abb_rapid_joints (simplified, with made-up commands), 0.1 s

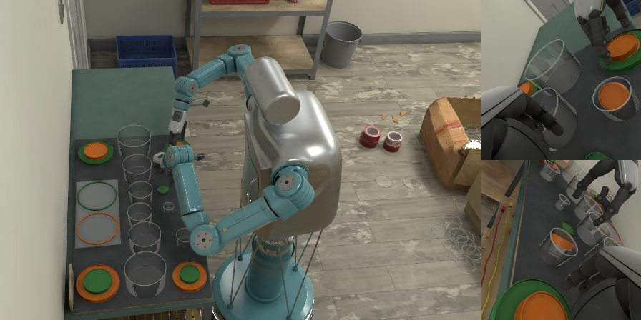R joints -12 79 10 131 91 -54 -27, 359 -285 48, 1 2 -100, 50 87 2, 57, tips 16 -2 125, 15 96 126, 6 44 74. L joints 63 9 -58 110 47 -85 18, 431 -74 89, 1 -1 -100, -50 86 -1, 42, tips 16 -7 125, 15 -86 125, 6 -44 74. Torso joints 268. Base. Camera 565 1296 1515, -20 -69 -69, -98 19 10
T_ROB_R: MoveAbsJ [-12.2,78.6,10.4,131.4,90.9,-53.8,-27.0], v10, fine, tool0;
T_ROB_R: g_MoveTo 56.9;
T_ROB_R: Set_thumb [15.5,-2.3,124.6];
T_ROB_R: Set_index [14.7,95.7,125.7];
T_ROB_R: Set_middle [6.3,43.5,74.3];
T_ROB_L: MoveAbsJ [63.0,9.5,-58.5,109.9,46.5,-85.4,18.5], v10, fine, tool0;
T_ROB_L: g_MoveTo 42.3;
T_ROB_L: Set_thumb [15.5,-7.4,124.8];
T_ROB_L: Set_index [15.4,-85.9,125.5];
T_ROB_L: Set_middle [5.8,-43.6,74.1];
Set_torso [268.5];
Set_base [0.0,0.0,0.0];

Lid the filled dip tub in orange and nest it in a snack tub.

T_ROB_R: MoveAbsJ [-12.2,78.6,10.3,131.4,90.9,-53.8,-26.9], v10, fine, tool0;
T_ROB_R: g_MoveTo 57.3;
T_ROB_R: Set_thumb [15.1,-3.0,124.6];
T_ROB_R: Set_index [14.7,95.8,125.7];
T_ROB_R: Set_middle [6.3,43.7,74.3];
T_ROB_L: MoveAbsJ [59.2,10.4,-60.7,108.3,43.3,-80.5,16.7], v300, fine, tool0;
T_ROB_L: g_MoveTo 41.8;
T_ROB_L: Set_thumb [15.5,-7.4,124.4];
T_ROB_L: Set_index [15.6,-85.7,125.4];
T_ROB_L: Set_middle [5.6,-43.6,74.3];
